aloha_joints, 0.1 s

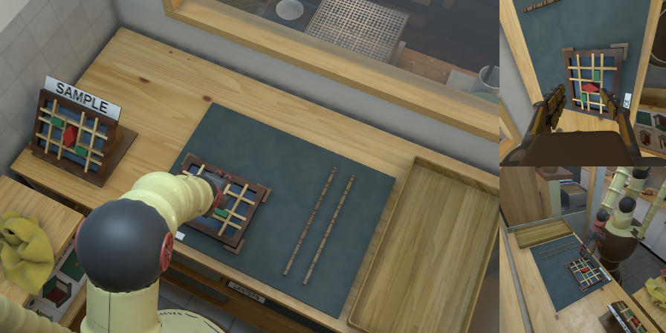R joints -26 -11 46 119 9 2 98, 438 203 161, 36 19 -91, -91 -12 -39, 74. Torso joints 255. Camera 77 -187 1352, 35 28 -89, 59 -81 -2
[-0.457, -0.200, 0.798, 2.079, 0.164, 0.042, 1.704, 0.56, 0.255]

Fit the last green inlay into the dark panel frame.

[-0.456, -0.464, 1.041, 2.005, 0.229, 0.040, 1.639, 0.68, 0.255]
